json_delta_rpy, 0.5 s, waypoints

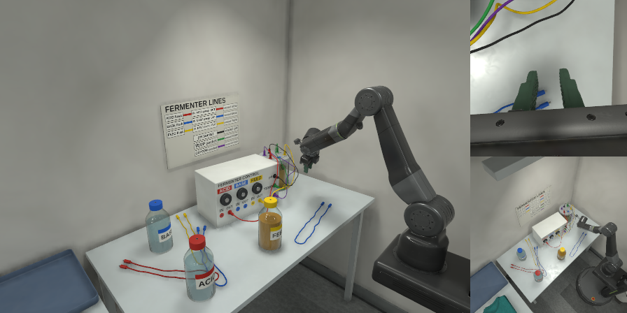R 653 -179 962, 29 -35 -89, 0 -93 37, 27. Base. Camera -115 1044 1537, 70 -64 -33, -68 -73 -3

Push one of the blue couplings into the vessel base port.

{"arm": {"position": {"x": -45.3, "y": -0.3, "z": -14.3}, "rotation": {"roll": 8.9, "pitch": -5.0, "yaw": -32.1}}, "base": {"forward": 0.0, "left": -0.1, "turn_left": 0.0}}
